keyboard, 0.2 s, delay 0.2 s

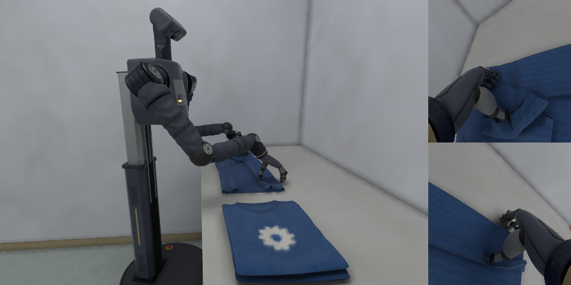R 272 430 1022, -2 100 -1, 100 2 3, 89, tips 16 -5 123, 21 100 123, 4 98 123, -12 88 122, -29 91 108. L 168 428 1403, -1 100 -1, -83 -1 -55, 86, tips 15 4 123, 21 -100 124, 4 -93 125, -13 -88 122, -28 -90 109. Base. Camera 447, 0 23 97, 100 2 0

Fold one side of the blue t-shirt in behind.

R> a3 z7 thumb -3 14 5 index 0 -4 1 middle 0 -5 1 little 0 1 -1 L> a2 r1 s1 z10 thumb -1 -15 8 index 0 9 3 middle 0 13 6 ring 0 1 1 little 1 1 1
